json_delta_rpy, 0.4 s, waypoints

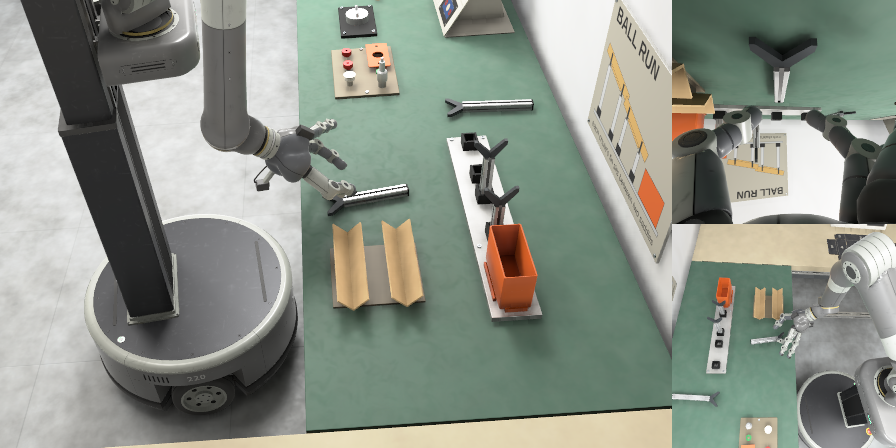R 411 -354 81, 76 8 -64, -5 100 6, 51, tips 0 -38 176, 30 125 157, 0 37 178, -30 125 157. Camera 234 -1493 1068, 10 71 -70, 98 -18 -5

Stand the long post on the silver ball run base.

{"arm": {"position": {"x": -1.5, "y": -0.9, "z": -6.3}, "rotation": {"roll": 1.8, "pitch": -2.7, "yaw": -2.2}, "thumb": {"thumb_x": 0.0, "thumb_y": 0.3, "thumb_z": 0.0}, "index": {"index_x": 0.0, "index_y": -0.5, "index_z": 0.6}, "middle": {"middle_x": 0.0, "middle_y": -0.4, "middle_z": 0.1}, "ring": {"ring_x": 0.0, "ring_y": -0.3, "ring_z": 0.8}}}
